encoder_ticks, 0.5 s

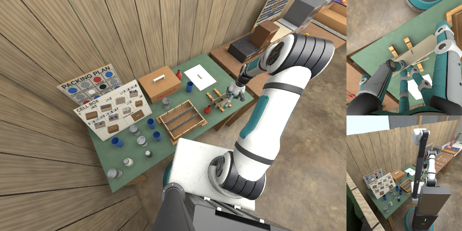R joints 8 46 98 0 36 -63, 608 -74 170, 0 0 -100, 58 82 0, 1, tips 0 -7 147, 97 -31 141, 6 7 149, -6 7 147, -99 -33 140. Torso joints 861. Base. Camera 2 201 965, 41 10 -90, 24 -97 0
2136,2570,3162,2050,2457,1334,1,0,-7,147,97,-31,141,6,7,149,-6,7,147,-99,-33,140,861,0,0,2048

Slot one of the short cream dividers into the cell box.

2039,2492,3297,2041,2404,1221,0,0,3,141,89,-29,145,-2,-5,140,2,-1,140,-100,-33,141,861,0,0,2048
